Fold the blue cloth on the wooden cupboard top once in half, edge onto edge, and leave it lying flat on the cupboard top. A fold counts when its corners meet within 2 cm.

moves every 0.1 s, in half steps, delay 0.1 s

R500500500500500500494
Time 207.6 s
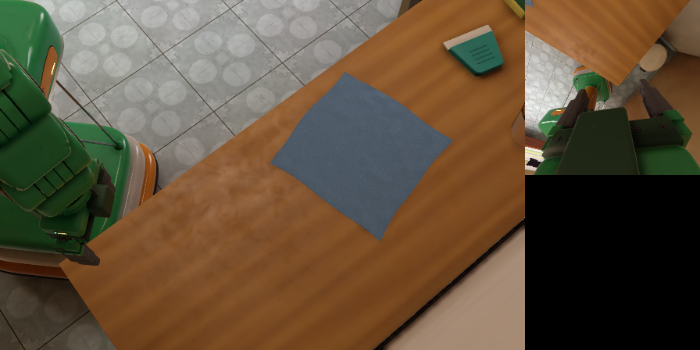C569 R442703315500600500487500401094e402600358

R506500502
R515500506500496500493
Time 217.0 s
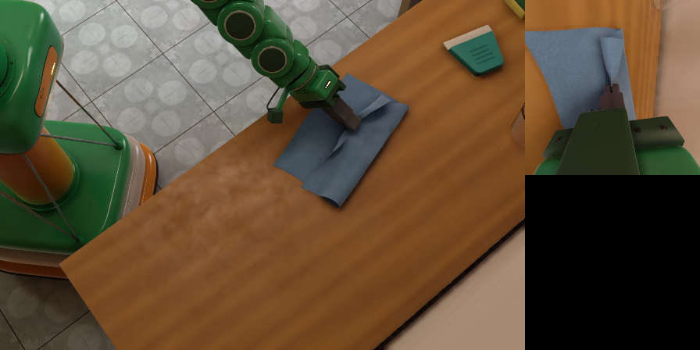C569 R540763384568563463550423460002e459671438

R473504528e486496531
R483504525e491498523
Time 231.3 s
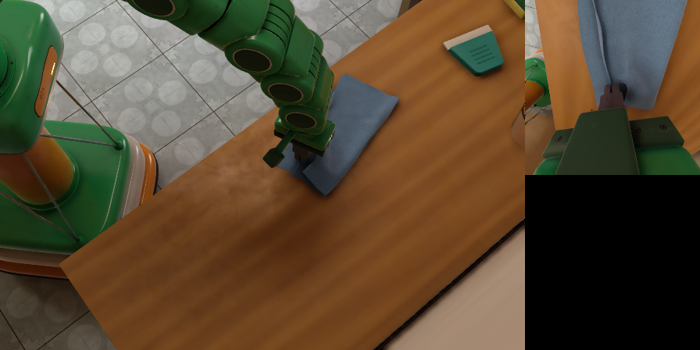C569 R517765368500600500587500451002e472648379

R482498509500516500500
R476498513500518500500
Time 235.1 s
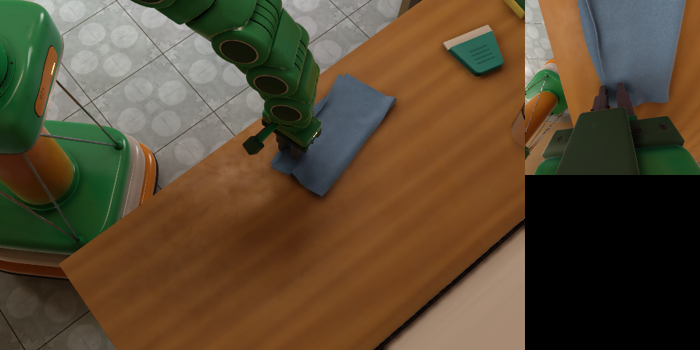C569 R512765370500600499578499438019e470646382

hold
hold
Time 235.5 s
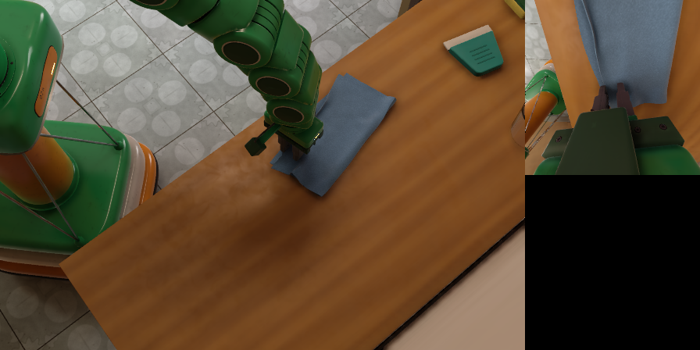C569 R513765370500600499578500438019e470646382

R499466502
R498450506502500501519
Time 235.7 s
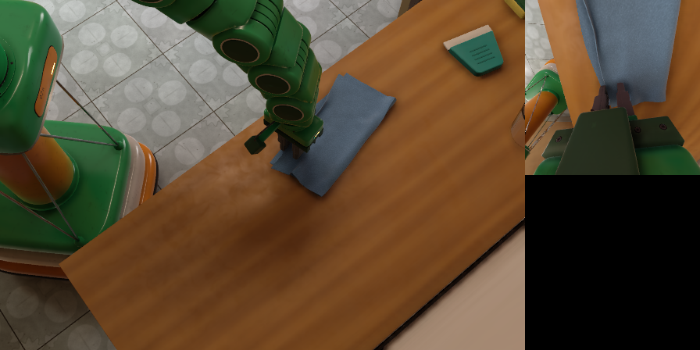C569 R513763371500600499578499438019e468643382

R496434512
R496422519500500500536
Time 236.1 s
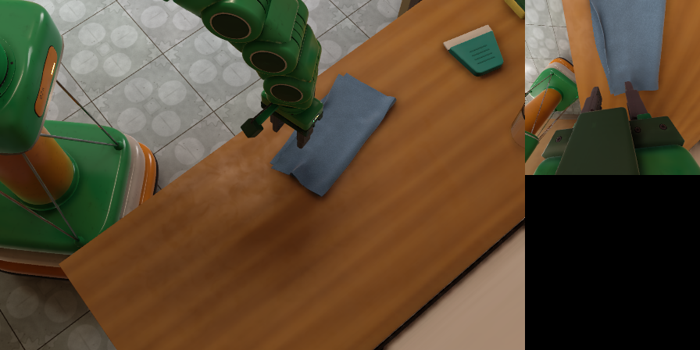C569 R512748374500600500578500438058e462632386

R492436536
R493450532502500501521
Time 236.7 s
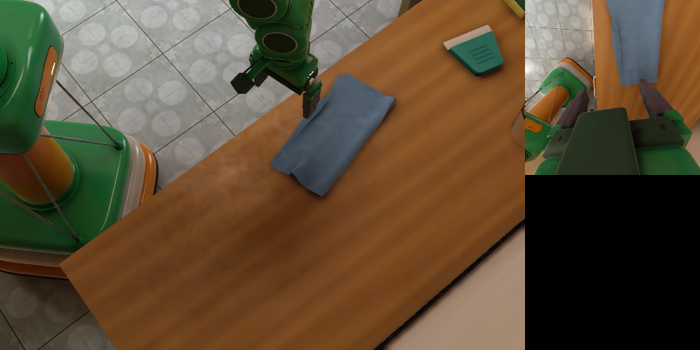C569 R509733382500600500578500438094e457624392

R500498500
hold
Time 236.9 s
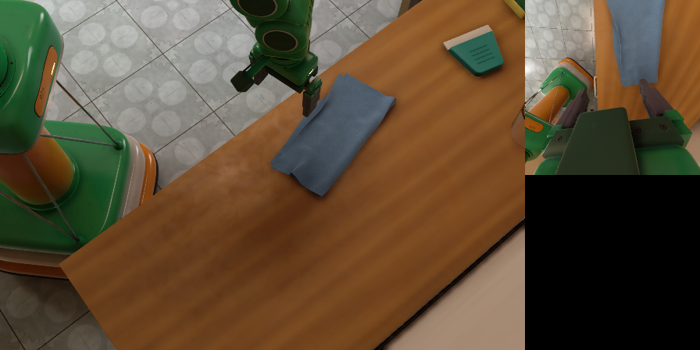C569 R509733382500600500578500438094e457624392

hold
hold
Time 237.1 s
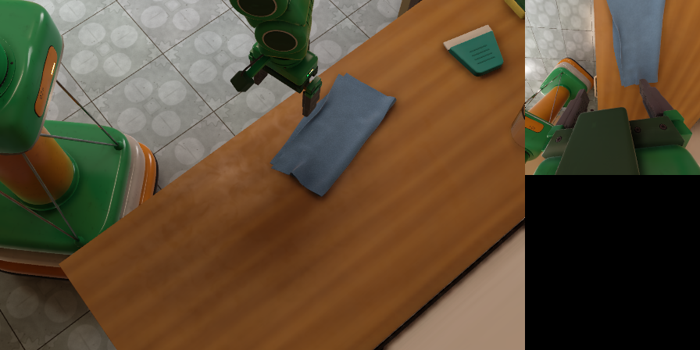C569 R509733382500600500578500438094e457624392

hold
hold
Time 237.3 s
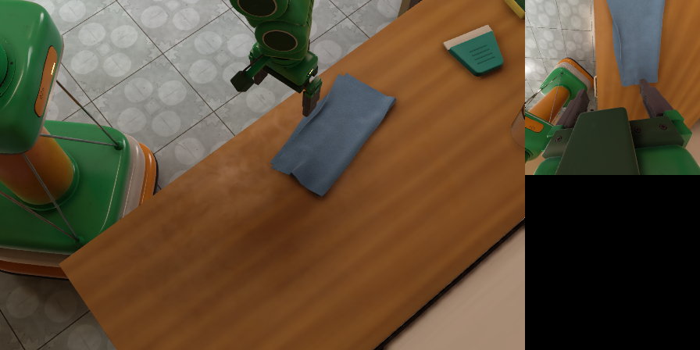C569 R509733382500600500578500438094e457624392

hold
hold
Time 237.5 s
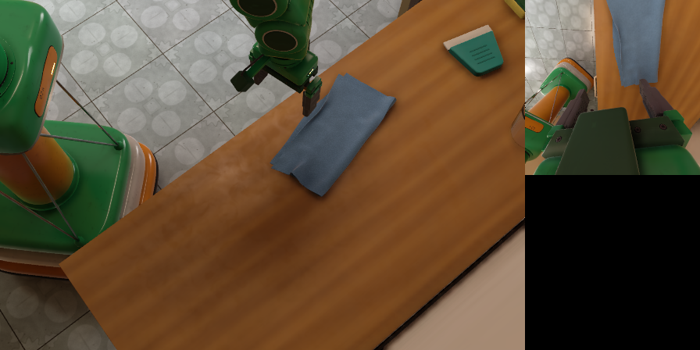C569 R509733382500600500578500438094e457624392

done
